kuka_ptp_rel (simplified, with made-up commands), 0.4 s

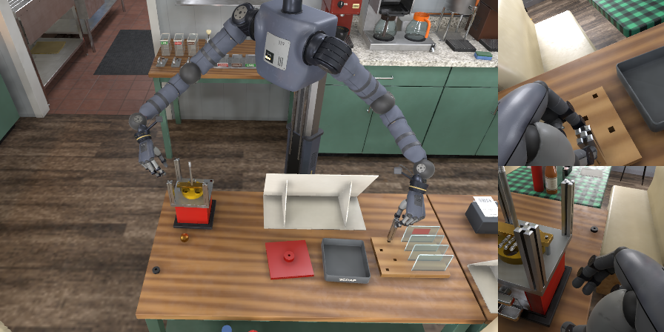R joints 45 22 -45 39 98 -63 -47, 590 -154 952, -34 39 -85, 72 69 2, 41, tips 15 19 124, 24 75 125, 6 75 125, -10 40 66, -21 39 60. L joints -47 18 59 75 92 -45 -37, 73 636 909, 25 -23 -94, -67 -74 0, 5, tips 15 -31 124, 17 -57 126, 7 -44 63, -10 -41 57, -21 -40 52. Torso joints 928. Base. Camera 1126 972 2000, -51 -56 -65, -75 66 1

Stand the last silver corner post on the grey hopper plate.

R: GRIP(41.0)
L: PTP_REL {A1 -0.45, A2 -0.02, A3 0.14, A4 0.67, A5 -0.09, A6 -0.08, A7 0.61}
L: GRIP(0.0)
L: SET_little({little_x -0.9, little_y -1.2, little_z -1.2})
